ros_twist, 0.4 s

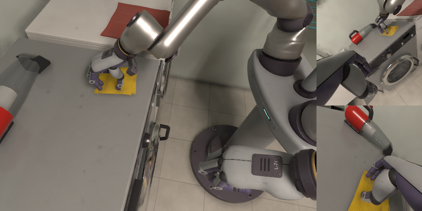R 704 -4 19, -2 0 -100, 98 -18 -1, 43, tips 17 22 137, 25 81 138, 6 81 138, -11 31 89. L 434 349 147, 0 -1 -100, -93 37 -1, 40, tips 17 -23 137, 25 -80 138, 5 -80 138, -11 -31 88. Camera 607 453 574, -9 -55 -83, -100 8 5

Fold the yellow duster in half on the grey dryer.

right_twist: {linear: {x: -0.015, y: 0.004, z: -0.001}, angular: {x: 0.00, y: 0.00, z: 0.00}}
right_gripper: {position: 0.060}
right_thumb: {thumb_x: 0.000, thumb_y: -0.011, thumb_z: -0.001}
right_index: {index_x: 0.001, index_y: 0.015, index_z: 0.000}
right_middle: {middle_x: 0.000, middle_y: 0.012, middle_z: -0.002}
right_ring: {ring_x: 0.000, ring_y: 0.000, ring_z: 0.000}
left_twist: {linear: {x: 0.000, y: 0.000, z: 0.000}, angular: {x: 0.00, y: 0.00, z: 0.00}}
left_gripper: {position: 0.041}
left_thumb: {thumb_x: 0.000, thumb_y: 0.000, thumb_z: 0.000}
left_index: {index_x: 0.000, index_y: 0.000, index_z: 0.000}
left_middle: {middle_x: 0.000, middle_y: 0.000, middle_z: 0.000}
left_ring: {ring_x: 0.000, ring_y: 0.000, ring_z: 0.000}
